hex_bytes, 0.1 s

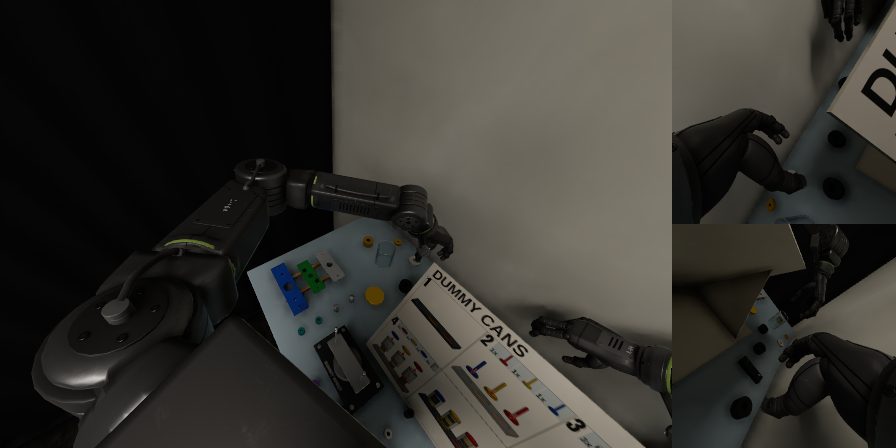R 434 495 137, -2 97 25, -63 -21 74, 52, tips 13 7 105, 20 71 105, 5 72 105, -8 34 55, -18 33 50. L 241 474 339, -1 100 0, -98 -1 -19, 52, tips 13 -7 105, 20 -72 106, 5 -72 105, -8 -34 55, -18 -33 50. Base. Head 35 46. Camera 657, 0 72 69, 100 0 0

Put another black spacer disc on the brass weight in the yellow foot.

7C38238F088E7BB83159C8008008008008008008008008008008008008008008007DF83091E81580686C5A9800800800800800800800800800800800800800800800800800800800800
